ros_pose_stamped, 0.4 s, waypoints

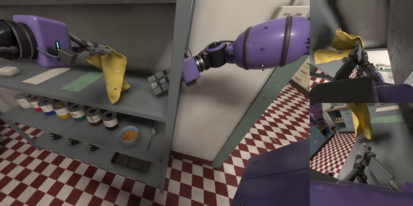R 572 -240 995, 35 83 -44, 77 -52 -37, 0. L 640 -78 1137, 55 -79 -28, 15 -23 96, 0. Camera 214 -42 1231, 68 -38 -62, -48 -87 0
right_pose: {position: {x: 0.5720, y: -0.2403, z: 0.9950}, orientation: {x: -0.790, y: -0.310, z: -0.370, w: 0.378}}
right_gripper: {position: 0.0000}
left_pose: {position: {x: 0.6397, y: -0.0779, z: 1.1368}, orientation: {x: 0.763, y: 0.237, z: 0.181, w: 0.573}}
left_gripper: {position: 0.0000}

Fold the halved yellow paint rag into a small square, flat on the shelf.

right_pose: {position: {x: 0.5719, y: -0.2401, z: 0.9952}, orientation: {x: -0.788, y: -0.311, z: -0.373, w: 0.377}}
left_pose: {position: {x: 0.5819, y: -0.0223, z: 1.1403}, orientation: {x: 0.815, y: 0.220, z: 0.139, w: 0.518}}
left_gripper: {position: 0.0007}
